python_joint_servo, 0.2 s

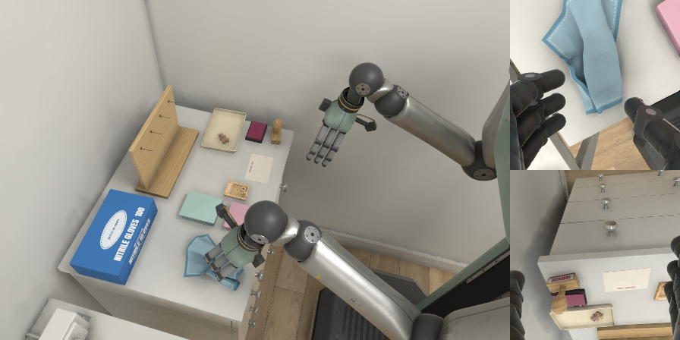R joints -12 -1 4 131 2 -104 -97, 419 -260 926, 25 0 -97, 0 100 0, 126, tips 0 -75 145, 23 74 147, 0 74 147, -23 74 147. L joints 11 3 -20 101 19 -94 54, 566 134 895, 30 -2 -95, -59 -79 -17, 53, tips 0 36 145, 23 -35 147, 0 -35 147, -23 -35 147. Torso joints 839. Camera 452 456 1714, 12 -57 -81, -97 -26 4
right.servo_j([-0.208, -0.025, 0.075, 2.280, 0.036, -1.812, -1.685])
right.gripper.move(0.126)
right.move_thumb(0.000, -0.075, 0.145)
right.move_index(0.023, 0.074, 0.147)
right.move_middle(0.000, 0.074, 0.147)
right.move_ring(-0.023, 0.074, 0.147)
left.servo_j([0.192, 0.045, -0.354, 1.768, 0.329, -1.641, 0.943])
left.gripper.move(0.053)
left.move_thumb(0.000, 0.036, 0.145)
left.move_index(0.023, -0.035, 0.147)
left.move_middle(0.000, -0.035, 0.147)
left.move_ring(-0.023, -0.035, 0.147)
torso.move(0.839)

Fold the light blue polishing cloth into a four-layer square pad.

left.servo_j([0.204, 0.067, -0.395, 1.778, 0.401, -1.635, 1.059])
left.gripper.move(0.059)
left.move_thumb(0.000, 0.040, 0.145)
left.move_index(0.023, -0.039, 0.147)
left.move_middle(0.000, -0.039, 0.147)
left.move_ring(-0.023, -0.039, 0.147)
